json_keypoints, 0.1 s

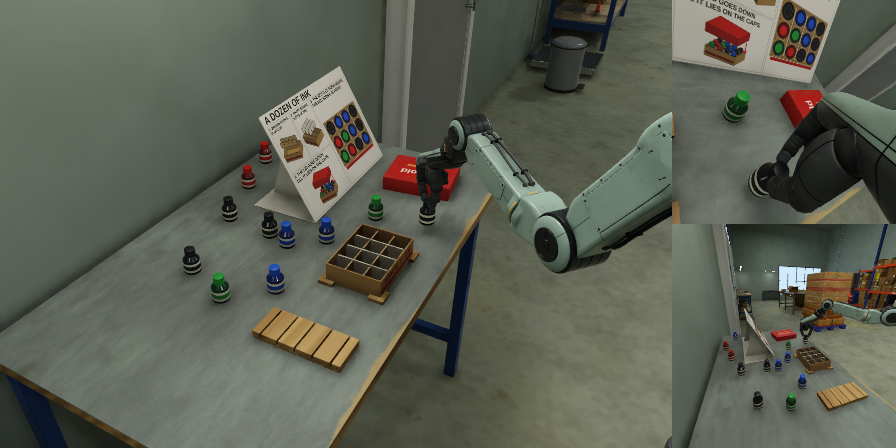R 754 58 96, 0 0 -100, 100 2 0, 8, tips 19 36 148, 21 74 150, 8 53 83, -14 49 74. Base. Camera -359 581 842, 80 -21 -56, -26 -97 -1
{"arm": {"points": [753.6, 58.0, 216.3, 740.2, 57.6, 96.3, 767.9, 58.1, 96.4], "thumb": [19.1, 36.4, 148.1], "index": [21.0, 73.8, 150.0], "middle": [8.3, 52.7, 82.9], "ring": [-13.6, 48.5, 74.0]}, "base": [0.0, 0.0, 0.000]}

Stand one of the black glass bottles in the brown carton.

{"arm": {"points": [743.9, 77.9, 250.5, 734.1, 77.5, 130.5, 754.1, 77.9, 130.5], "thumb": [21.2, 51.4, 144.1], "index": [23.0, 60.8, 146.0], "middle": [8.3, 52.7, 78.9], "ring": [-13.6, 49.5, 71.1]}, "base": [0.2, 0.0, 0.000]}
